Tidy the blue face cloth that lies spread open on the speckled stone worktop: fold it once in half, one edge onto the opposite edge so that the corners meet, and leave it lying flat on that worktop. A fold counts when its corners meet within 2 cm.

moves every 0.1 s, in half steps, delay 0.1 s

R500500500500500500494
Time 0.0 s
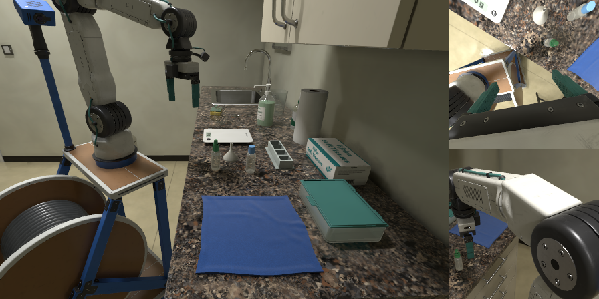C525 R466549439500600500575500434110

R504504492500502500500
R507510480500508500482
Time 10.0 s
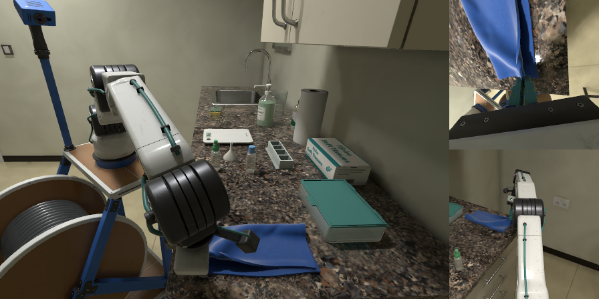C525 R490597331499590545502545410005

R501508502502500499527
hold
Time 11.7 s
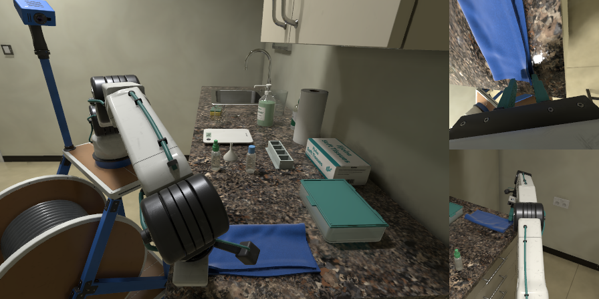C525 R490598329499588547502547412032

R506470498489500500534
R516454503483500500500
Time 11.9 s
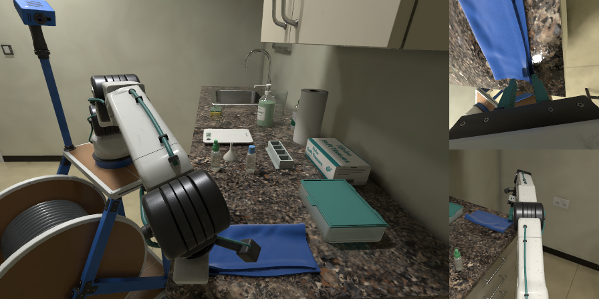C525 R490596329499589545502545411037

R529444510477500500540
R547448523474500499500
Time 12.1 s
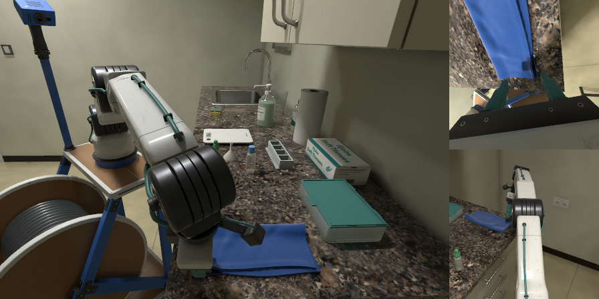C525 R493590329499592538502538408080

R559456533472500500517
R568470539470500500500
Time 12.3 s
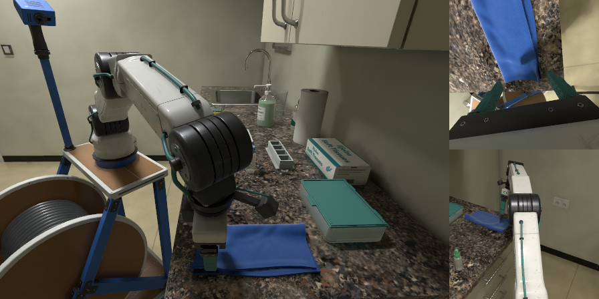C525 R500584333499597526502526403110

R569480541471500498500
R562488539474500499500
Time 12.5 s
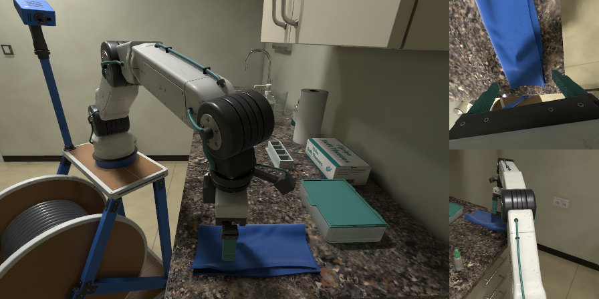C525 R506582336499598518502518402110

R551492534478500500500
R540496526483500500500
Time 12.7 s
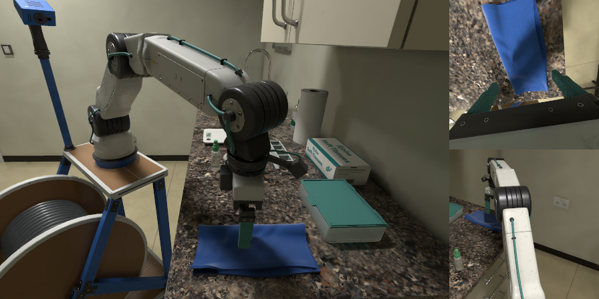C525 R514581342499600507502507400110

R527498515489500498500
R517498511493500498500
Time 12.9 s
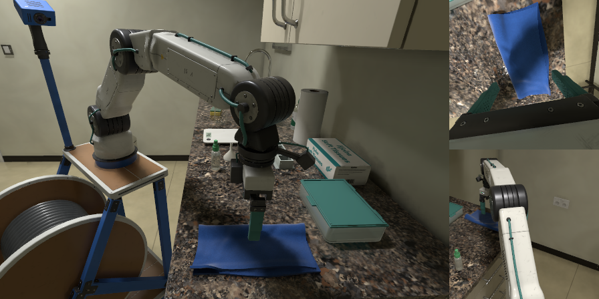C525 R517581343500600502502502400110

R507498506
R503500503
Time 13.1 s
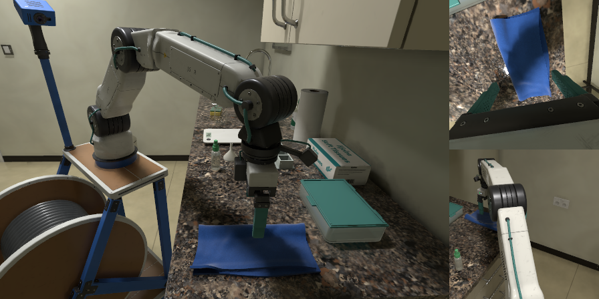C525 R518581344500600500502500400110

R500500500500500500500
hold
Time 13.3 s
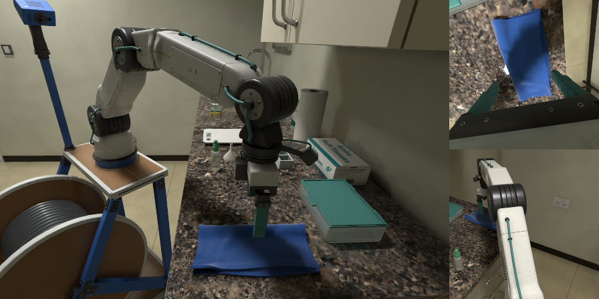C525 R518581344500600500502500400110

hold
hold
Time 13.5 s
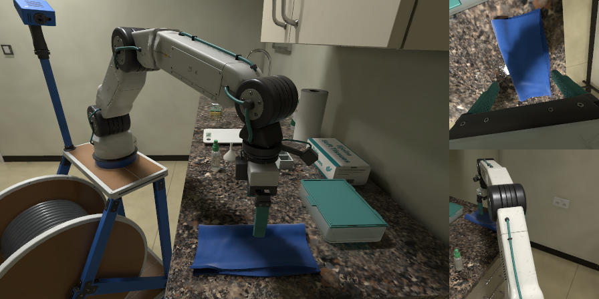C525 R518581344500600500502500400110

hold
hold
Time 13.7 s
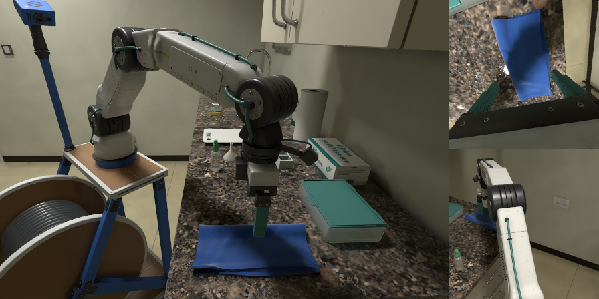C525 R518581344500600500502500400110

hold
hold
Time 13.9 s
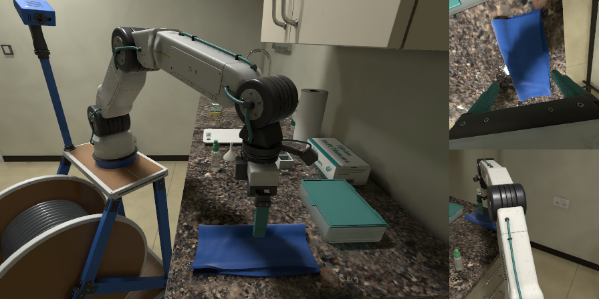C525 R518581344500600500502500400110

done
